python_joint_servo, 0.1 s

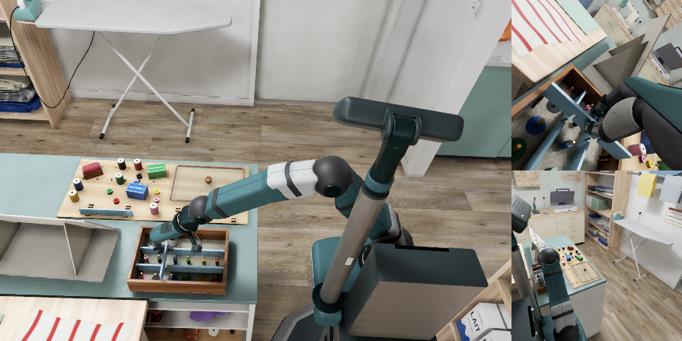R joints -88 35 91 15 -5, 70 655 90, 5 4 -100, -3 100 4, 0, tips 16 39 124, 21 53 125, 5 54 125. Torso joints 588. Base. Camera -547 415 1133, 68 -2 -73, 4 -100 6
arm.servo_j([-1.536, 0.603, 1.588, 0.264, -0.084])
arm.gripper.move(0.000)
arm.move_thumb(0.016, 0.039, 0.124)
arm.move_index(0.021, 0.053, 0.125)
arm.move_middle(0.005, 0.054, 0.125)
torso.move(0.588)
base.move(0.000, 0.000, 0.000)

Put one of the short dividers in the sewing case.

arm.servo_j([-1.536, 0.606, 1.587, 0.261, -0.084])
arm.move_thumb(0.018, 0.057, 0.117)
arm.move_index(0.020, 0.042, 0.120)
arm.move_middle(0.005, 0.047, 0.122)
